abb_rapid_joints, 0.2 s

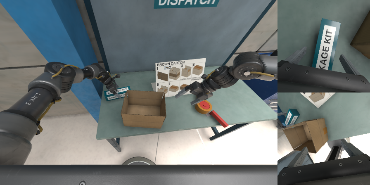R joints 101 59 -112 118 -51 12 -25, 460 -269 1102, 4 47 -88, -8 -88 -47, 110. L joints 79 14 -125 47 -34 27 -115, 675 174 912, 10 -36 -93, -96 -27 0, 110. Torso joints 898. Base. Head 0 52. Camera 126 0 1588, 62 0 -78, 0 -100 0
T_ROB_R: MoveAbsJ [100.7,58.7,-112.1,117.6,-50.9,11.5,-24.7], vmax, fine, tool0;
T_ROB_R: g_MoveTo 109.7;
T_ROB_L: MoveAbsJ [79.3,13.7,-125.0,46.7,-33.9,26.8,-115.5], vmax, fine, tool0;
T_ROB_L: g_MoveTo 109.9;
Set_torso [898.1];
Set_base [0.0,0.0,0.0];
Set_head [0.0,51.5];

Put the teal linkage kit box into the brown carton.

T_ROB_L: MoveAbsJ [75.9,11.5,-126.1,40.8,-31.9,28.7,-116.3], vmax, fine, tool0;
